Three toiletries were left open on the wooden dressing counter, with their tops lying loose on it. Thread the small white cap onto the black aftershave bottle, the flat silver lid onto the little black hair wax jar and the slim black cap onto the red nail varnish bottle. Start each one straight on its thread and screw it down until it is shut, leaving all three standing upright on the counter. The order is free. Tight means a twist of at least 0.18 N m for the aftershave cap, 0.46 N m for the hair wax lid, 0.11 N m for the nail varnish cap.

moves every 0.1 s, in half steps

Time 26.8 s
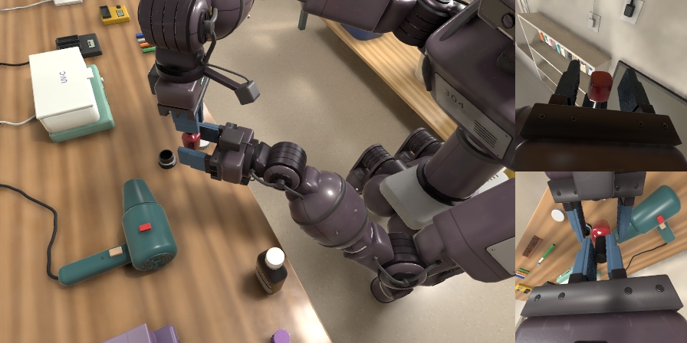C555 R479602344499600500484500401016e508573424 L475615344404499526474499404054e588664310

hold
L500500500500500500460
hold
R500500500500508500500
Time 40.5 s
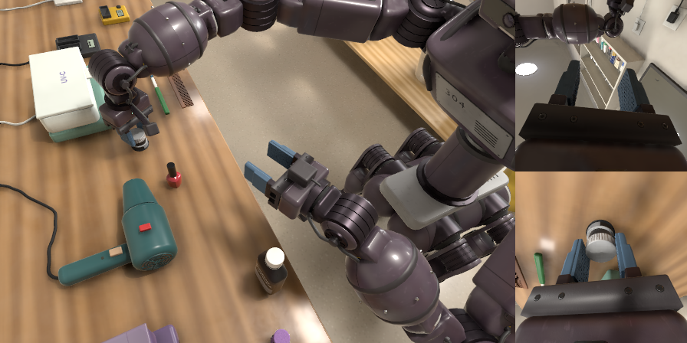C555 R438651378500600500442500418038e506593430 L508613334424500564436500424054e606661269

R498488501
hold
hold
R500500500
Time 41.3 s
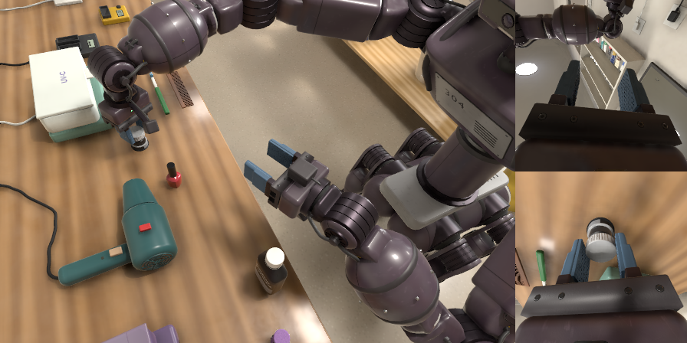C555 R438649378499600500442500418038e506592431 L508612334424500564436499424054e606661269

R502506499
R503510500
R502514499
R500516500
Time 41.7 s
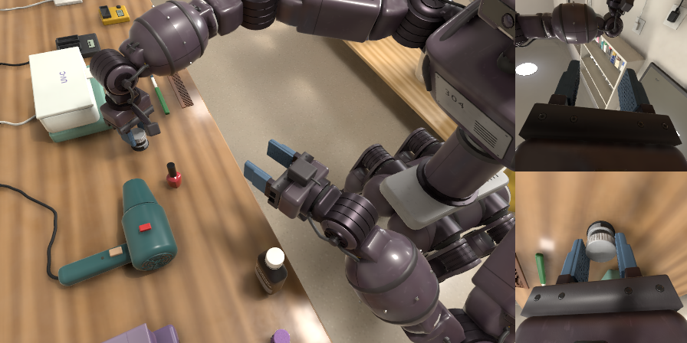C555 R438651378499600500442500418038e506593431 L508612335424500564436499424054e606661269

R498516501
R500516503
hold
hold
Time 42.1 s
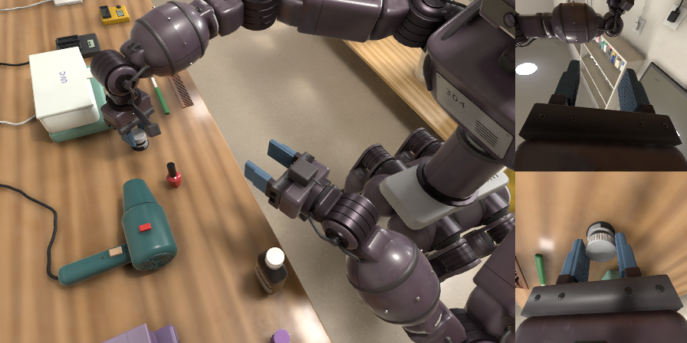C555 R438651378499600500442499418038e506593431 L508612334424500564436499424054e606661269

hold
hold
R500500500
R500488500
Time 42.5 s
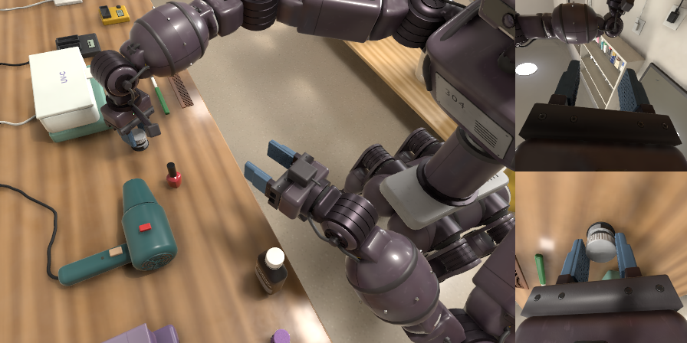C555 R438651378499600501442500418038e506593431 L508613334424500564436500424054e606661269

R500486500
hold
hold
hold
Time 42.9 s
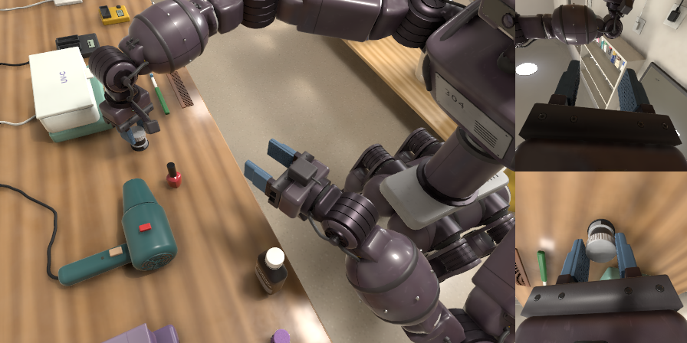C555 R438649378499600500442500418038e506592431 L508612335424500564436499424054e606661269

hold
hold
R498500504
R497504505
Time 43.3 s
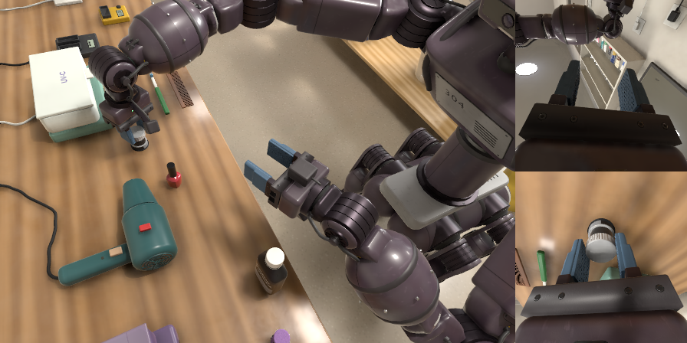C555 R438649378499600500442500418038e506592431 L508612335424500564436499424054e606661269

R497506505
R498506501
R500510500
R500516500
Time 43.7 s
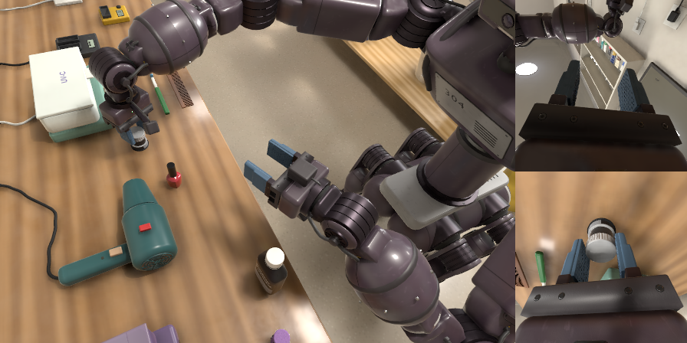C555 R438651379499600500442500418038e506593431 L508612335424500564436499424054e606661269

R500518500
R500516500
hold
hold
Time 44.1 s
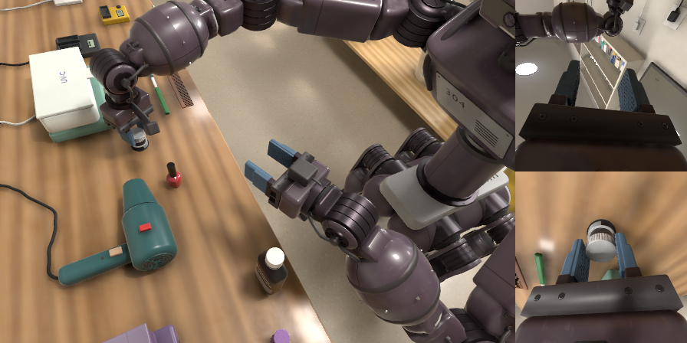C555 R438651379499600499442499418038e506594431 L508612335424500564436499424054e606661269

hold
hold
hold
R501500502
R501488502
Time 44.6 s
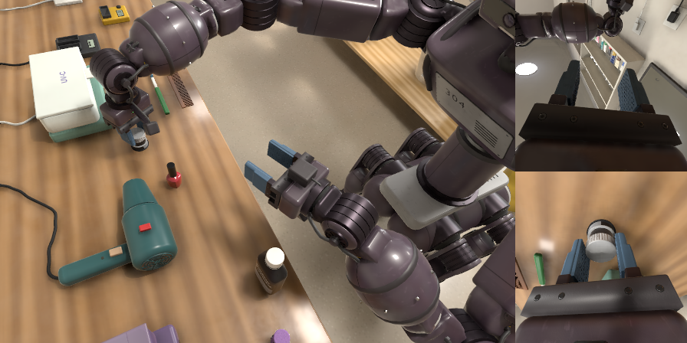C555 R438651379499600499442499418038e506594431 L508613335424500564436500424054e606661269

R501486502
R500486500
hold
hold
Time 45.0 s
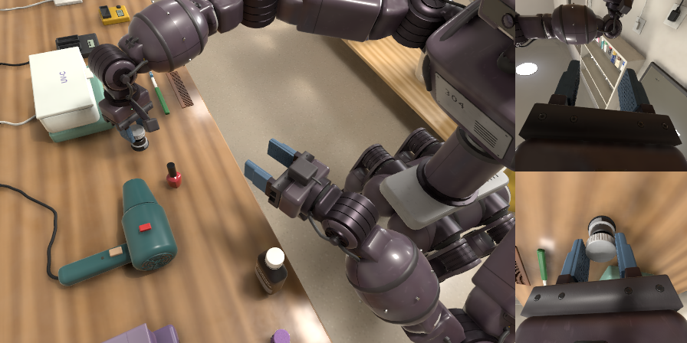C555 R438649379499600500442500418038e506592431 L508612335424500564436499424054e606661269

hold
hold
R500502497
R501506494
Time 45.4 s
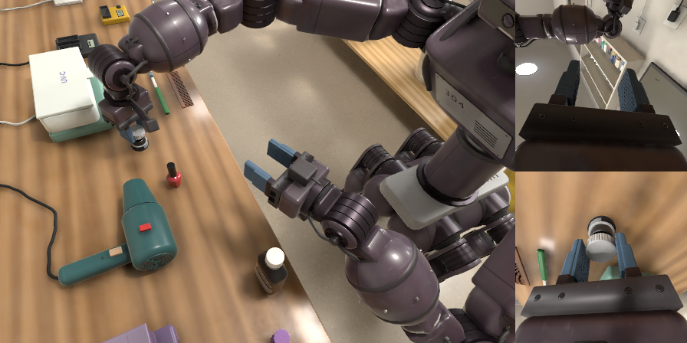C555 R438649379499600500442500418038e506592431 L508612335424500564436499424054e606661269

R501510494
R500508497
R500512500
R500516500
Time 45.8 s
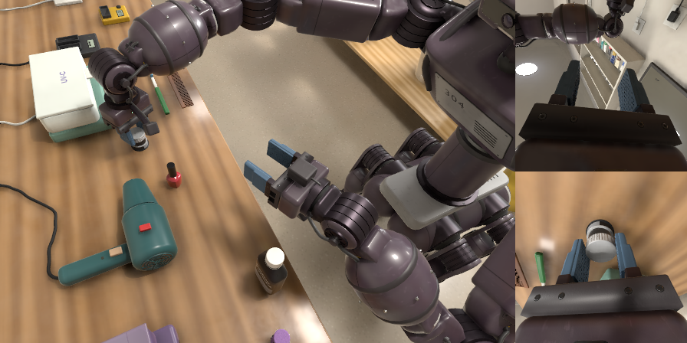C555 R438651378499600500442500418038e506593430 L508612335424500564436499424054e606661269

R501518502
R500516500
hold
R500516500
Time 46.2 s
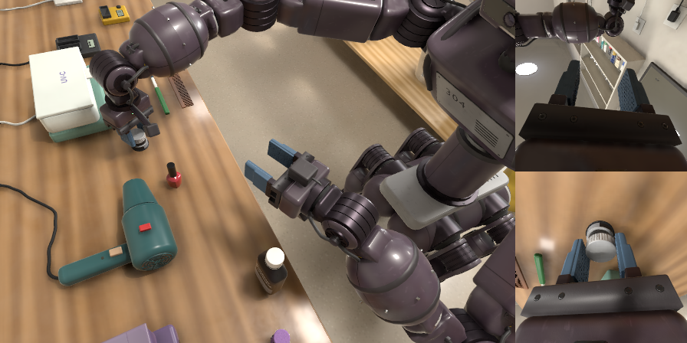C555 R438651378499600500442500418038e506594430 L508612335424500564436499424054e606661269

hold
hold
hold
R500502500
R500492500
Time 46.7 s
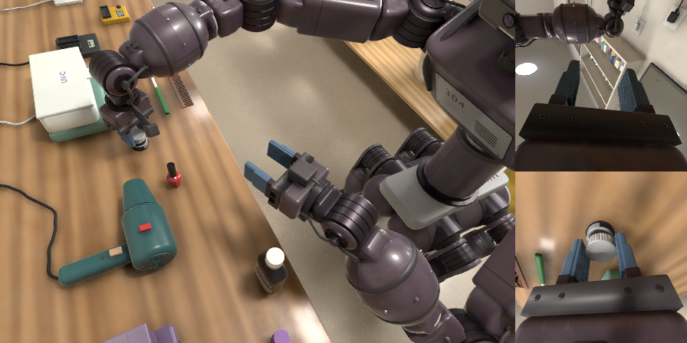C555 R438651378500600501442500418038e506594430 L508613334424500564436500424054e606661269

R500488500
hold
hold
hold
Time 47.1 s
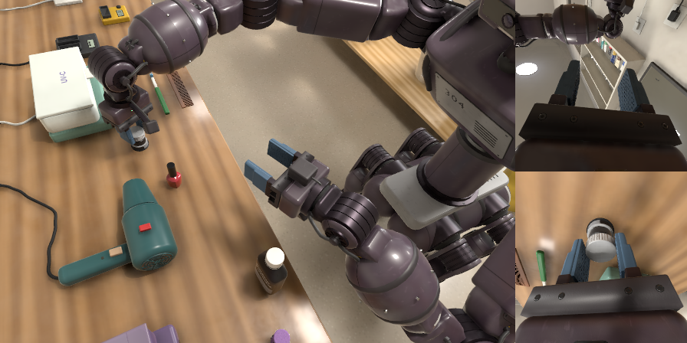C555 R438649378499600500442500418038e506593431 L508612335424500564436499424054e605661269

hold
hold
R501500502
R502504503
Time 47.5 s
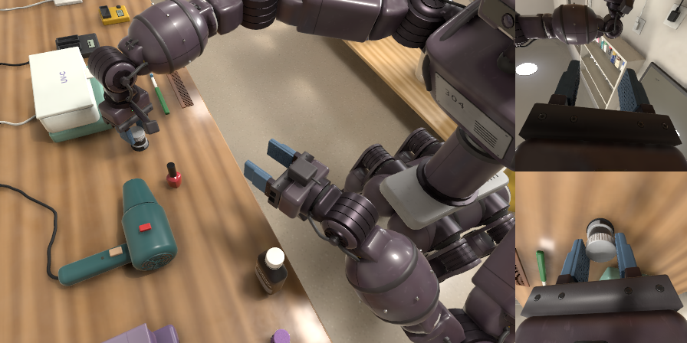C555 R438649378499600500442500418038e506593431 L508612334424500564436499424054e606661269

hold
R501508502
R500512500
R500516500
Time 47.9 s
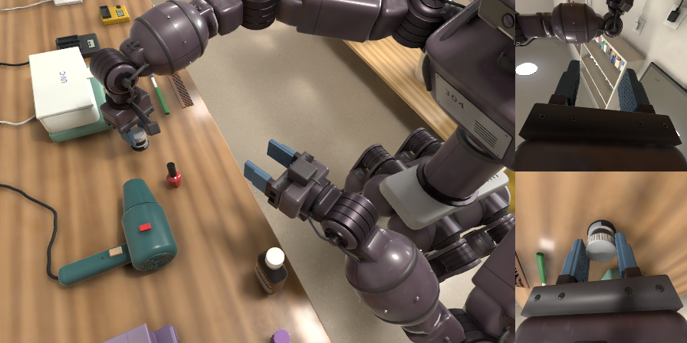C555 R438651378499600500442500418038e506593431 L508612335424500564436499424054e606661269

R500516500
R500514500
hold
R500504500
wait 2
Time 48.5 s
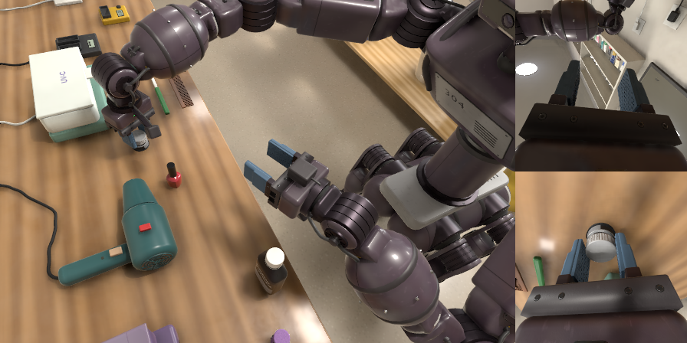C555 R438653378499600500442500418038e506594431 L508612334424500564436499424054e606661269

R500504500500546500500
R500506500500592500500
R500506500500618500500e499494496
R499504498500610500500 L497502502500500500508
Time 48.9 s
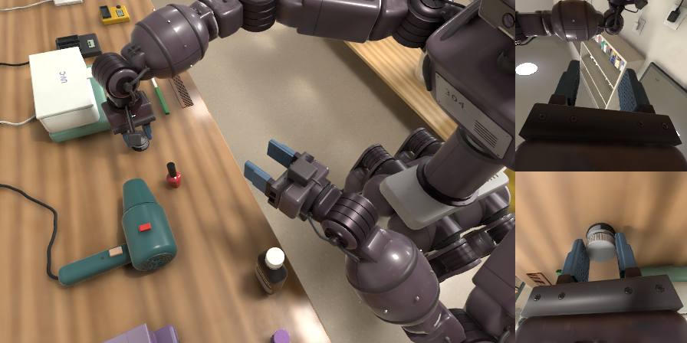C555 R438653378499600501410500456038e506594431 L508612334424500564436499424054e606661269

R500482497500564500500 L482502512500492500500
R505452496500510500500 L463504527500484500500
R515416490500464500500 L442506546500474500500
R531394478500438500500 L426506559500466500500
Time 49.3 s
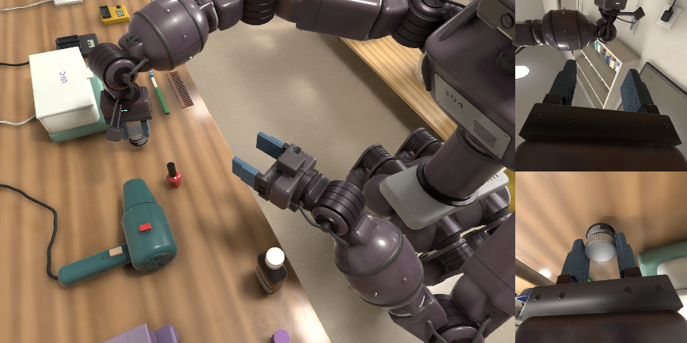C555 R440645377499600501404500473038e506589432 L501613339418500557443499418062e601664279

R549390466500420500500 L410508569500460500500
R564392455500410500500 L399508573500458500500
R569394452502406499500 L403508564500464500500
R567398452502408499500 L415504550500472500500
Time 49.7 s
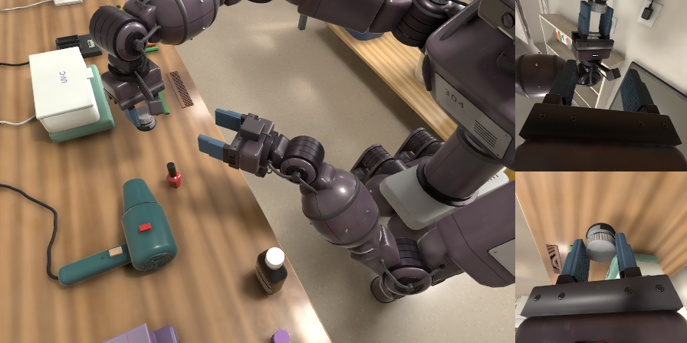C555 R451623369498600500436499423038e507578435 L483614353406499534466500406062e590666310

R557414460500420497500e507458492 L432506531500484500500
R546434468499436498500 L452504520500492500500
R531452478500456500500 L475504507
R519468485500472500500
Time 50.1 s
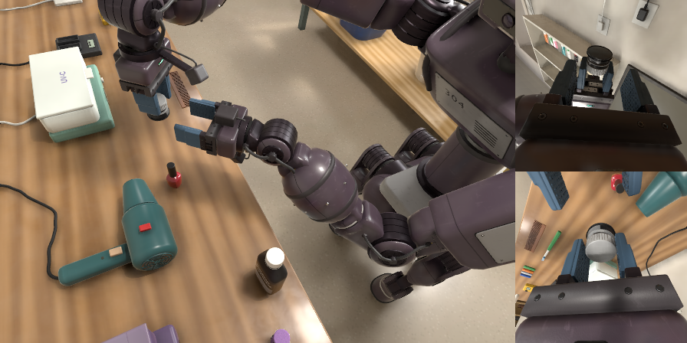C555 R460608362499600500478499403038e508572434 L472615358404499527473499404062e585662321

R509486493502486499500
R503496498 L500500500
L498500501
hold
